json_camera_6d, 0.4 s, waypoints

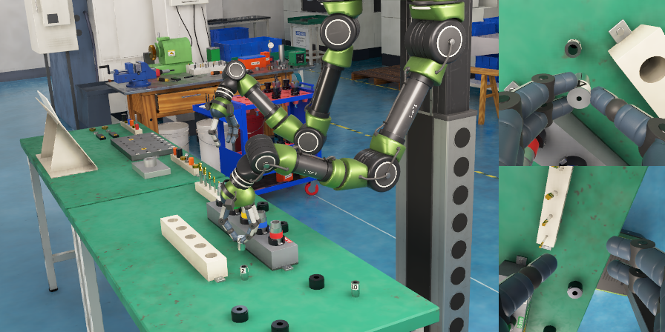R -86 -87 2278, 6 95 29, 67 -26 69, 42, tips 0 -30 145, 12 29 147, -12 29 147. L -23 181 1709, 6 96 29, -94 -5 34, 10, tips 0 14 145, 12 -12 146, -12 -13 146. Base. Camera 781, -6 -95 -29
{"right": {"position": [-0.086, -0.087, 2.278], "rotation": [-0.738, -0.153, 0.658, 0.672, -0.257, 0.694], "gripper": 0.042, "thumb": [0.000, -0.030, 0.145], "index": [0.012, 0.029, 0.147], "middle": [-0.012, 0.029, 0.147]}, "left": {"position": [-0.023, 0.181, 1.709], "rotation": [-0.342, 0.288, -0.894, -0.938, -0.046, 0.344], "gripper": 0.010, "thumb": [0.000, 0.014, 0.145], "index": [0.012, -0.012, 0.146], "middle": [-0.012, -0.013, 0.146]}, "base": [0.000, 0.000, 0.000]}

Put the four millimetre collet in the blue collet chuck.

{"right": {"position": [-0.086, -0.087, 2.278], "rotation": [-0.738, -0.153, 0.658, 0.672, -0.256, 0.695], "gripper": 0.043, "thumb": [0.000, -0.030, 0.145], "index": [0.012, 0.030, 0.147], "middle": [-0.012, 0.029, 0.147]}, "left": {"position": [0.013, 0.094, 1.804], "rotation": [-0.445, 0.290, -0.847, -0.893, -0.077, 0.443], "gripper": 0.000, "thumb": [0.000, 0.008, 0.142], "index": [0.012, -0.006, 0.144], "middle": [-0.012, -0.007, 0.144]}, "base": [0.000, 0.000, 0.000]}
